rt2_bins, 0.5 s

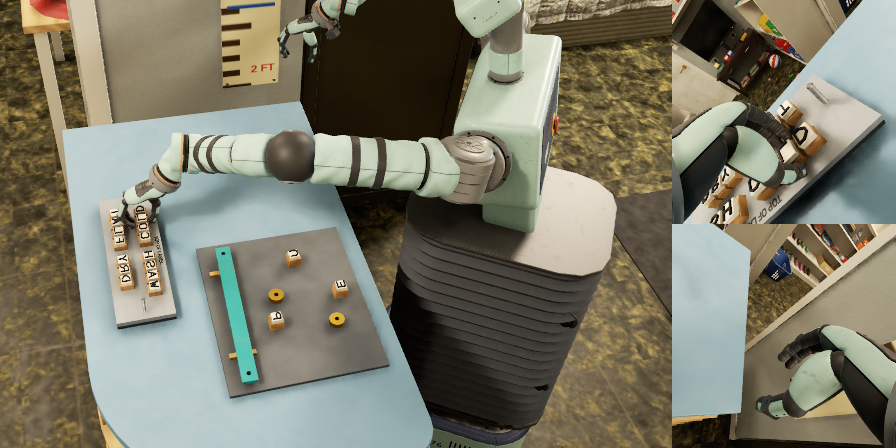R 542 -172 163, 0 1 -100, 100 0 0, 47, tips 12 10 104, 17 70 105, 4 69 105. L 700 322 34, -1 0 -100, -84 -54 0, 28, tips 12 -20 105, 18 -60 105, 3 -60 105. Base. Camera 41 1379 1308, 16 -67 -72, -95 -31 8

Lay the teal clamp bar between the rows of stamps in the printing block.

0 128 128 128 128 128 128 106 128 128 128 128 128 128 128 128 128 128 128 133 128 128 128 161 128 129 128 128 129 128 128 128 128 128 128 128
